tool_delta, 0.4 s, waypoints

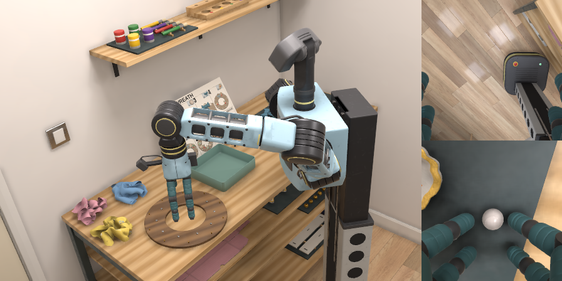R 224 1216 2044, -11 99 8, -60 0 -80, 30, tips 18 -23 131, 19 23 131, -19 23 131, -19 -23 131. L -145 717 905, 0 100 0, -10 0 100, 112, tips 19 66 131, 19 -66 131, -19 -66 131, -19 66 131. Base. Camera 1242, -5 53 85, 99 10 0

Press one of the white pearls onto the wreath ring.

R500500500500501500491t500504501i500495500m500495500r500506500 L500500500 B500500500
